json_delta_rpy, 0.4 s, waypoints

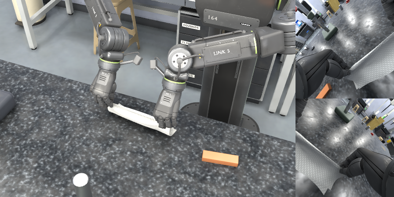R 571 -258 67, -14 0 -99, 99 -7 -14, 0, tips 12 33 105, 18 41 105, 5 42 105, -11 38 102, -23 39 92. L 582 -81 68, -15 1 -99, -99 6 15, 0, tips 13 -32 105, 18 -43 106, 4 -41 106, -11 -38 103, -23 -40 92. Camera 1239 143 836, -66 -27 -70, -38 93 0

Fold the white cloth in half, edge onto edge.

{"right": {"position": {"x": 50.6, "y": -3.3, "z": -37.4}, "rotation": {"roll": 0.5, "pitch": -0.2, "yaw": 0.0}, "grip": 0.01, "thumb": {"thumb_x": 4.1, "thumb_y": 25.1, "thumb_z": -11.8}, "index": {"index_x": -2.5, "index_y": -15.0, "index_z": -7.4}, "middle": {"middle_x": -0.5, "middle_y": -7.6, "middle_z": -4.2}, "ring": {"ring_x": 0.1, "ring_y": 0.6, "ring_z": 0.8}, "little": {"little_x": 0.1, "little_y": 0.0, "little_z": 0.0}}, "left": {"position": {"x": 50.5, "y": -3.5, "z": -37.8}, "rotation": {"roll": -0.1, "pitch": -0.4, "yaw": 0.0}, "thumb": {"thumb_x": 2.8, "thumb_y": -25.8, "thumb_z": -11.9}, "index": {"index_x": -1.5, "index_y": 15.6, "index_z": -7.1}, "middle": {"middle_x": 0.0, "middle_y": 7.5, "middle_z": -4.3}, "little": {"little_x": 0.1, "little_y": 0.0, "little_z": 0.0}}}
